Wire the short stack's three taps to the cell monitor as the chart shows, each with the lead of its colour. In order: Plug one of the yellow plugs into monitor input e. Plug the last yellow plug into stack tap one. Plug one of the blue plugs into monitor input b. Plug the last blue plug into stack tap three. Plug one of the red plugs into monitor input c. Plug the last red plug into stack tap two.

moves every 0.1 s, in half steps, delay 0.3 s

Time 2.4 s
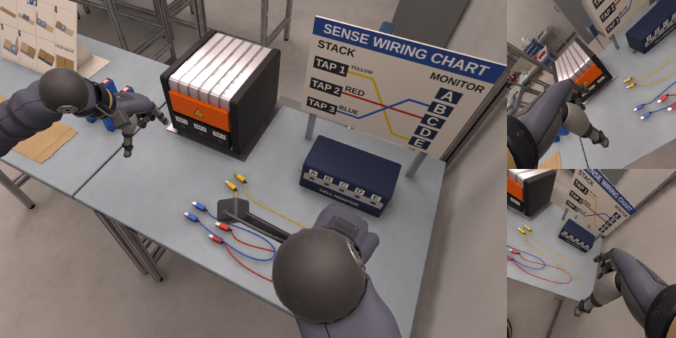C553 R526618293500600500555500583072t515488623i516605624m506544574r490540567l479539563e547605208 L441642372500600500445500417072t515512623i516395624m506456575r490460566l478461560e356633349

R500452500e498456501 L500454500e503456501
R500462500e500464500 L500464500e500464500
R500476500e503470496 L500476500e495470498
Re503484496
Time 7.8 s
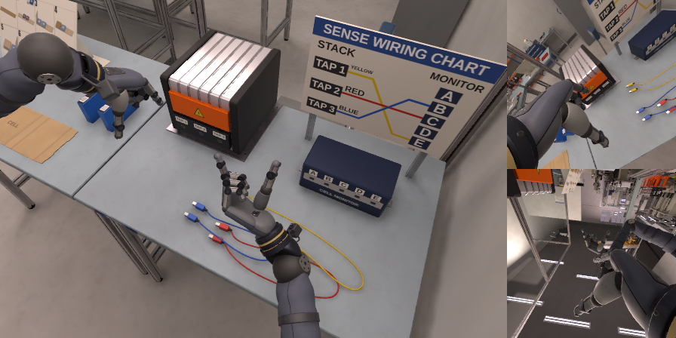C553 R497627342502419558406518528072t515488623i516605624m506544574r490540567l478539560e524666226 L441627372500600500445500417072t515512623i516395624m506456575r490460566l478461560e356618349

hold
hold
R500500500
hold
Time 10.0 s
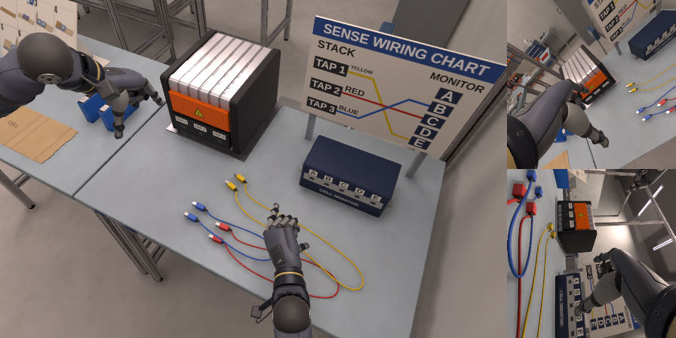C553 R523684335543554572445452568072t515488623i516605624m506544574r490540567l478539560e519674206 L441627372500600500445500417072t515512623i516395624m506456575r490460566l478461560e356618349

R491496448473530575500e498500479
R491490448475532569500e496500479
R492486450478534566500e497500481
R491486453478534561500e498500483
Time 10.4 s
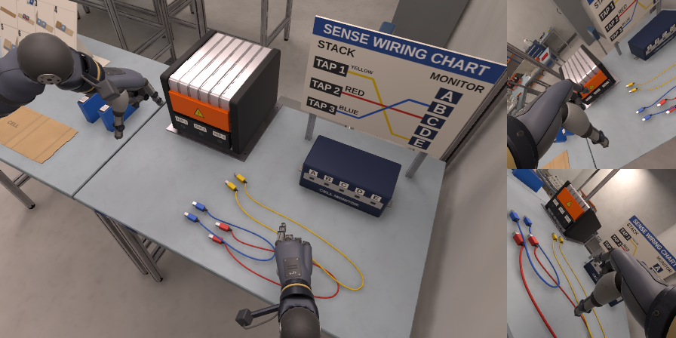C553 R521688322509586550492450586072t515488623i516605624m506544574r490540567l478539560e519674199 L441627372500600500445500417072t515512623i516395624m506456575r490460566l478461560e356618349

R492486455479532556500e499498485
R491486457479530551500e499498485
R492486459480530544500e500498487
R492488463482528539500e498498488
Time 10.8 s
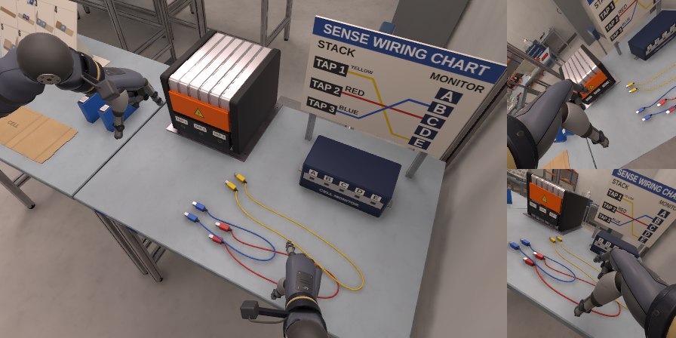C553 R518685310476590537535472589072t515488623i516605624m506544574r490540567l478539560e518674195 L441627372500600500445500417072t515512623i516395624m506456575r490460566l478461560e356618349

R494490467484524533500e499498489
R496490471487520527500e500498491
R496492475489518522500e500498491
R497494481490514516500
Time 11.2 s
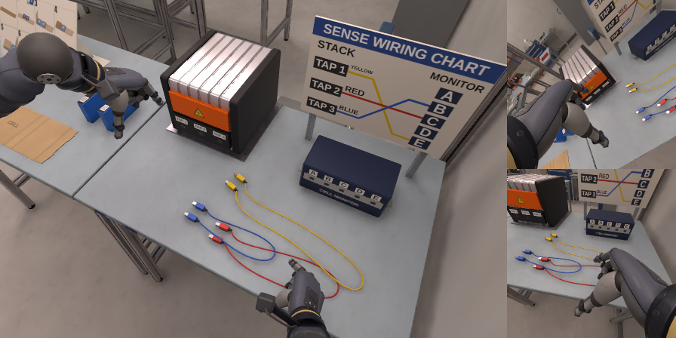C553 R515682302455583533559500581072t515488623i516605624m506544574r490540567l478539560e517674191 L441627372500600500445500417072t515512623i516395624m506456575r490460566l478461560e356618349

R498496488494510510500
R499498494497506506500
hold
hold
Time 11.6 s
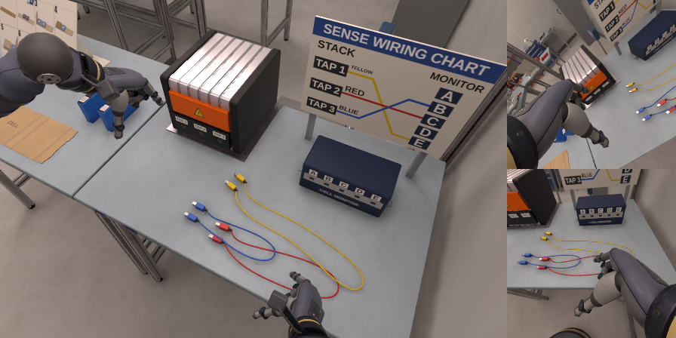C553 R514681297448579533567514573072t515488623i516605624m506544574r490540567l478539560e517673189 L441627372500600500445500417072t515512623i516395624m506456575r490460566l478461560e356618349

hold
B503500501
B513500504
B527500509
B540500513
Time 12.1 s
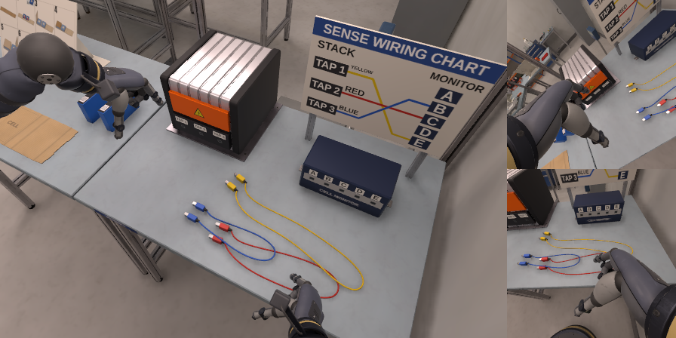C553 R514681296446578533569517571072t515488623i516605624m506544574r490540567l478539560e517673189 L441627372500600500445500417072t515512623i516395624m506456575r490460566l478461560e356618349

B550501516
B556501518
B560501518
B559501518
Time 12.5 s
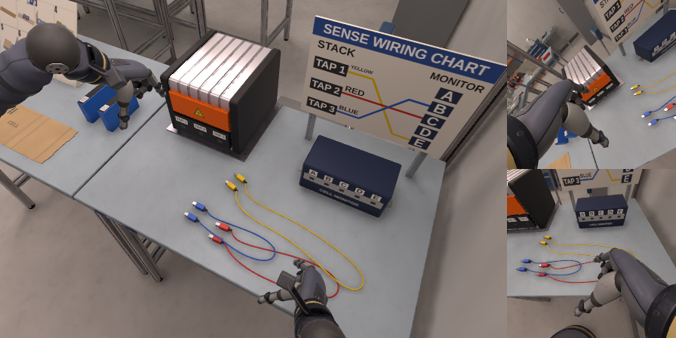C553 R518680306446578532567517572072t515488623i516605624m506544574r490540567l478539560e523673200 L443626381500600500447501416072t515512623i516395624m506456575r490460566l478461560e359618356

B555501518
B548501515
B538500511
B525500507
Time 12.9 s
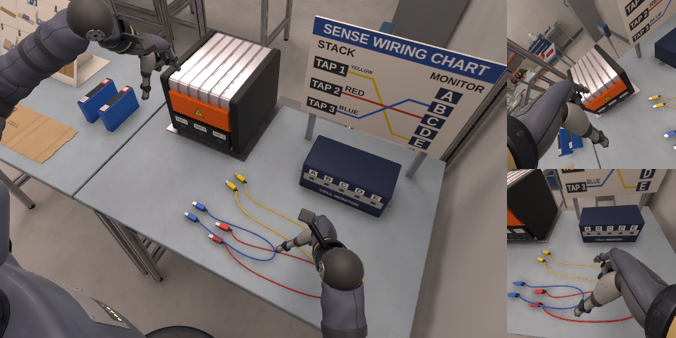C553 R527681335444578529563517576072t515488623i516605624m506544574r490540567l478539560e538673229 L448627405500600500451500413072t515512623i516395624m506456575r490460566l478461560e365618375

B511500504
hold
hold
hold
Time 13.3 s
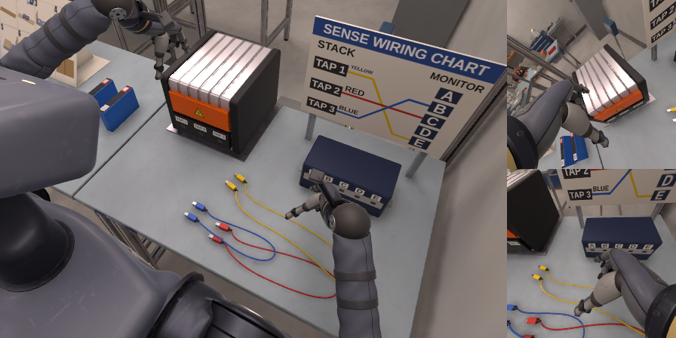C553 R532681354443578526560518578072t515488623i516605624m506544574r490540567l478539560e547673248 L451628422500600499455499411072t515512623i516395624m506456575r490460566l478461560e369618388

hold
hold
hold
hold
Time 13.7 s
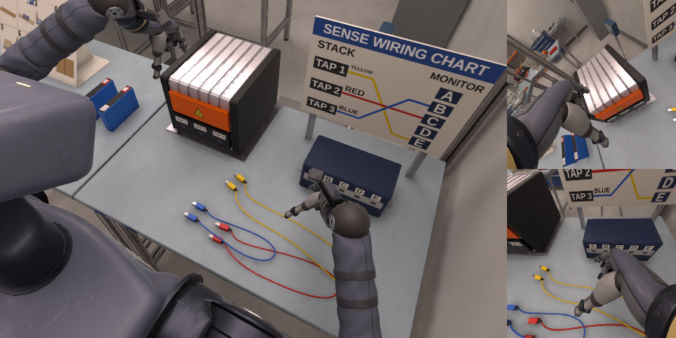C553 R532680354443578527560517578072t515488623i516605624m506544574r490540567l478539560e547673248 L450627420500600500455500411072t515512623i516395624m506456575r490460566l478461560e369618388

E499501
E492516
E478542
E464568
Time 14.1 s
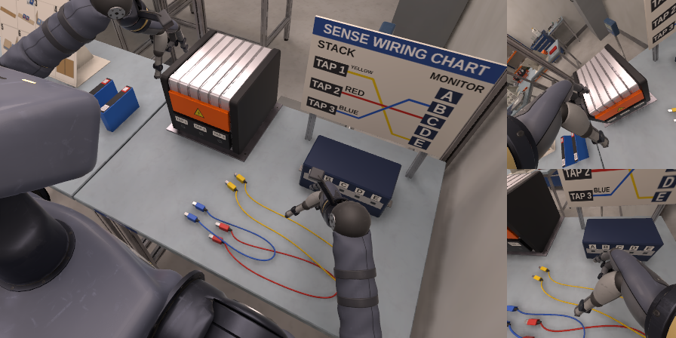C553 R532681354443578527560517578072t515488623i516605624m506544574r490540567l478539560e547673248 L450627421500600500455500411072t515512623i516395624m506456575r490460566l478461560e369618388

E459578
E466565
hold
hold
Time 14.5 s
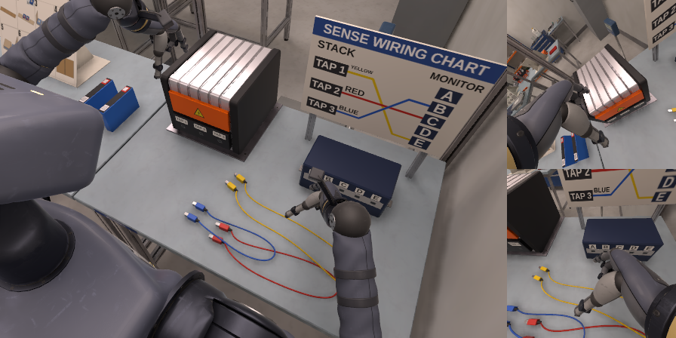C553 R532681354443578526560517578072t515488623i516605624m506544574r490540567l478539560e547673248 L450627421500600500455500411072t515512623i516395624m506456575r490460566l478461560e369618388

hold
hold
hold
hold
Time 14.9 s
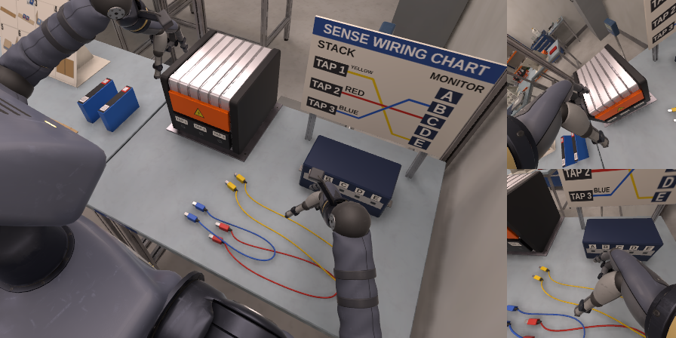C553 R532681354443578527560517578072t515488623i516605624m506544574r490540567l478539560e547673248 L450627421500600500455500411072t515512623i516395624m506456575r490460566l478461560e369618388

hold
R486506516502502499500t500507501i499493501
R468512532504502500500t500512501i499489501
R451518547509504499500t500512501i500488501
R440522556511506498500t500513500i500487500
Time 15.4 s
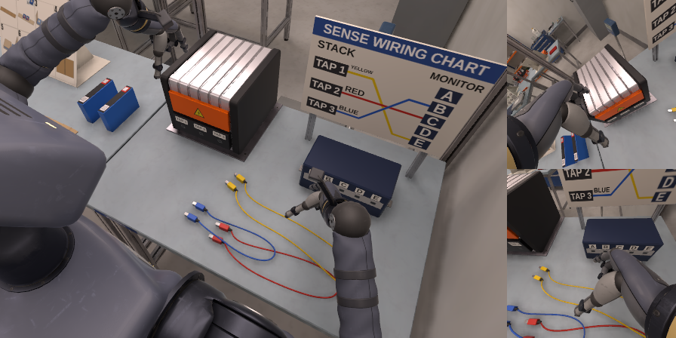C553 R532681354443578527560517578072t515488623i516605624m506544574r490540567l478539560e547673248 L450627421500600500455500411072t515512623i516395624m506456575r490460566l478461560e369618388

R430526565512506497500t500513500i500487500
R420528573512506497500t500513500i500487500
R417532575512506497500t500513500i500487500
R421538570512506497500t500511500i500488500
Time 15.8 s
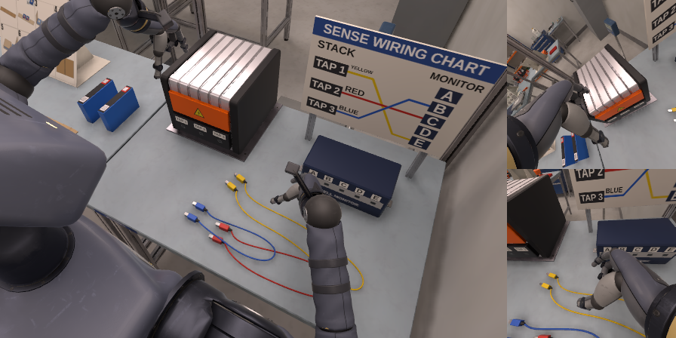C553 R520685366445576534562511577049t515503624i515589625m506544574r490540567l478539560e540679256 L450627421500600500455500411072t515512623i516395624m506456575r490460566l478461560e369618388

R439548554510506496500t500510500i500488500
R457554536508504497500t500508500i500495500
R475552520506502499500t500507500i500495500
R487544510t500503500e493502497
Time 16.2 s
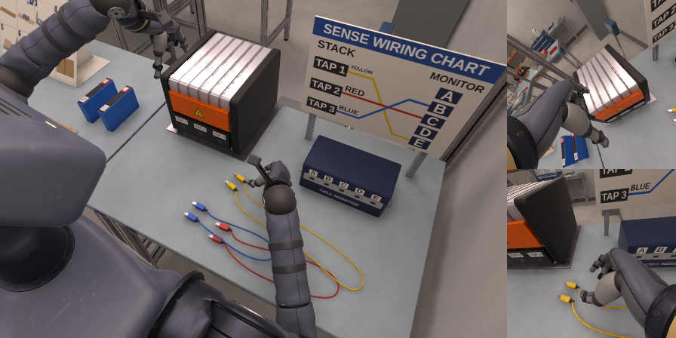C553 R503693382448574542566503575026t515518624i515573625m506544574r490540567l478539560e524687267 L450627421500600500455500411072t515512623i516395624m506456575r490460566l478461560e369618388

R496524505502502499500t500499500i500499500e506498499
Rt500504499i500495499r500500499l501500499e504498500
R500500500t500502500i500499500
Rt500505499i500495499
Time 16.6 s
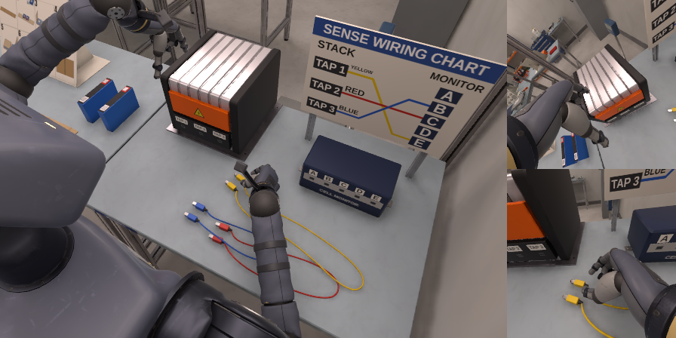C553 R498703386449573545567500575016t515525624i515568625m506544574r490540567l478539560e517689268 L450627421500600500455500411072t515512623i516395624m506456575r490460566l478461560e369618388

R498502501t501509498i501491498m500500497r500500497l500500498
R493510507t500499500i500501500m500500501r500501500l500500501
R485518514m500500501l500500501e501498513
R480524517r500500502e509496515
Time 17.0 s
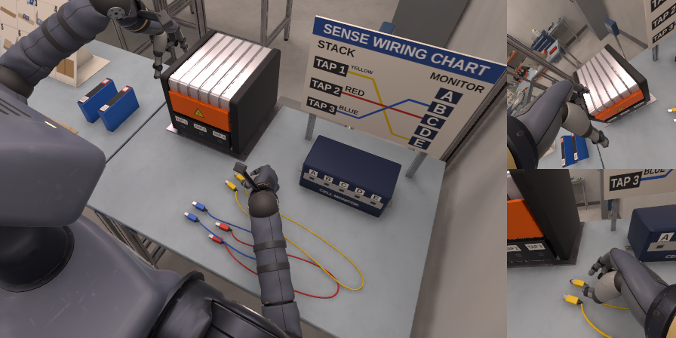C553 R498703387450573546567500574011t515528624i515565625m506544574r490540566l479539559e518689268 L450627421500600500455500411072t515512623i516395624m506456575r490460566l478461560e369618388

R483526515r500500501e503498512
R489524509e500500507
R493520504e505498504
R498512501
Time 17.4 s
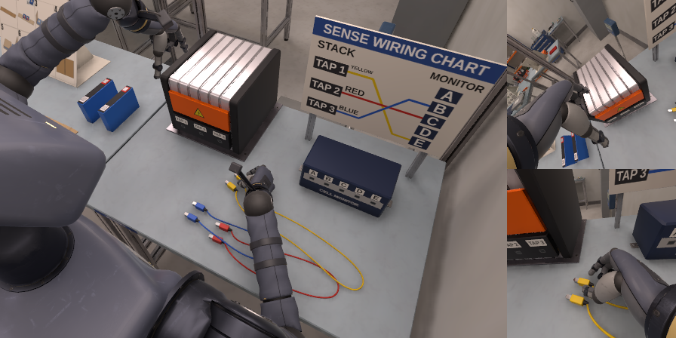C553 R495708390449573546567500574013t515527624i516566625m506544574r490540566l479539560e518688271 L450627421500600500455500411072t515512623i516395624m506456575r490460566l478461560e369618388

hold
hold
Rt499504500i499497500
hold
